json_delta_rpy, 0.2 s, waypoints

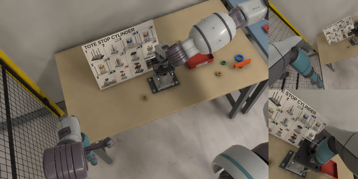R 734 57 221, 4 -1 -100, 97 -22 4, 25, tips 21 34 153, 34 80 155, 9 79 154. L 435 551 595, 0 0 -100, -100 0 0, 119, tips 21 14 152, 30 -130 154, 6 -130 154. Base. Camera 121 445 1350, 44 -14 -89, -52 -85 -12

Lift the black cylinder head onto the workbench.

{"right": {"position": {"x": -0.4, "y": 0.3, "z": 32.6}, "rotation": {"roll": -0.1, "pitch": 0.1, "yaw": 0.0}, "grip": 0.09, "thumb": {"thumb_x": 3.3, "thumb_y": 25.9, "thumb_z": -7.9}, "index": {"index_x": -2.1, "index_y": -13.2, "index_z": -4.1}, "middle": {"middle_x": -0.6, "middle_y": -10.3, "middle_z": -4.0}}, "left": {"position": {"x": -1.1, "y": 0.2, "z": 0.4}, "rotation": {"roll": 0.0, "pitch": -0.1, "yaw": 0.0}}, "base": {"forward": -0.2, "left": 0.1, "turn_left": 0.0}}
